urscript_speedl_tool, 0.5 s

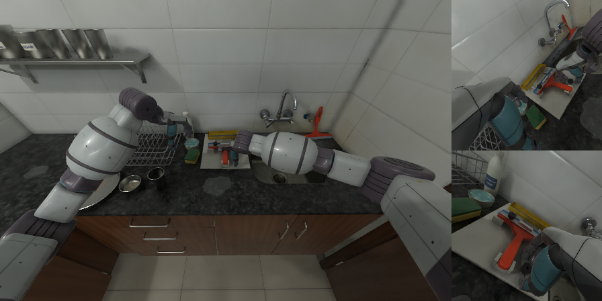R 53 608 594, 0 100 0, -2 0 100, 37, tips 21 29 153, 34 87 154, 9 87 155. L -208 430 546, 0 100 0, -41 0 -91, 86, tips 21 -5 153, 30 -111 155, 6 -112 154. Base. Head 0 42. Camera 645, 0 67 74, 100 0 0

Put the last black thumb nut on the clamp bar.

speedl(in_tool([0.000, 0.000, 0.002, 0.00, 0.00, 0.00]), a=5) # right
rq_move(204) # right
set_thumb([0.000, 0.016, 0.002]) # right
set_index([0.000, -0.016, 0.002]) # right
set_middle([0.000, -0.019, 0.000]) # right
speedl(in_tool([0.000, 0.000, 0.000, 0.00, 0.00, 0.00]), a=5) # left
rq_move(70) # left
set_thumb([0.000, 0.000, 0.000]) # left
set_index([0.000, 0.000, 0.000]) # left
set_middle([0.000, 0.000, 0.000]) # left
set_base([0.000, 0.000, 0.000])
set_head([0.00, 0.00])
